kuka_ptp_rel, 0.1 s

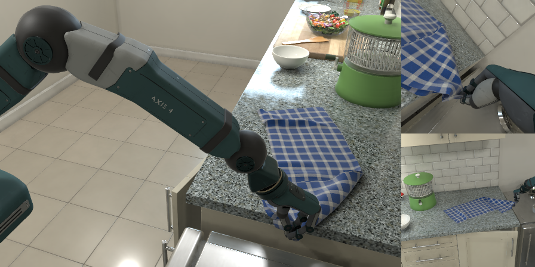R joints 75 43 85 15 0, 250 -649 940, 0 0 -100, 26 -97 0, 0, tips 14 39 125, 22 50 125, 4 41 122. Torso joints 631. Camera -310 -640 1523, 79 27 -55, 33 -94 1

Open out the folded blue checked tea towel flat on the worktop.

SET_thumb({thumb_x -3.0, thumb_y -23.9, thumb_z 11.0})
SET_index({index_x 2.0, index_y 20.1, index_z 8.0})
SET_middle({middle_x 0.0, middle_y 10.1, middle_z 3.0})
